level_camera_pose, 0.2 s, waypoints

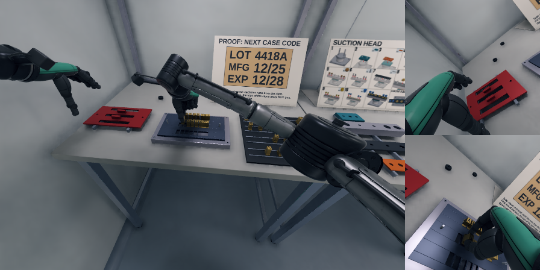R -69 318 454, 0 100 0, 13 0 99, 2, tips 16 34 124, 17 58 125, 7 45 63, -10 43 56, -22 42 51. L -356 222 415, 3 97 24, -10 24 -97, 96, tips 15 12 123, 21 -106 124, 4 -106 125, -13 -107 122, -28 -104 102. Base. Camera 372, 1 67 74, 100 -1 0
R483579364500600500513500599002t500500500i500500500m500500500r500500500l500500500 L411555354503597524490524403096t500500500i500500500m500500500r500500500l500500500 B500500500

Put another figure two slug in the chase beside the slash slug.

R483579364500600500513500599001t502514495i502486495r501498501l501499500 L411556354503597523490523403096 B501500500
